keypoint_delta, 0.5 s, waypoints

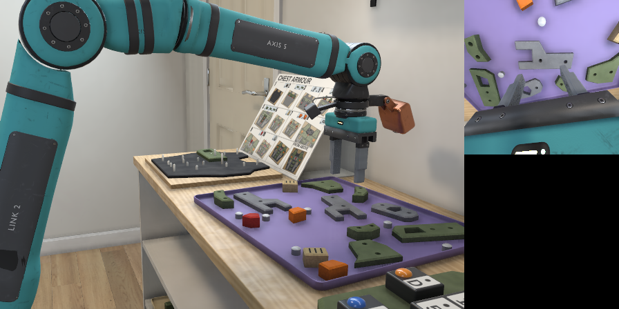R 240 244 976, 0 100 1, -44 -1 90, 67. Base. Camera 333, 0 21 98, 100 0 0

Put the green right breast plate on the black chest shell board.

R591521363477499490526501505 B500500500
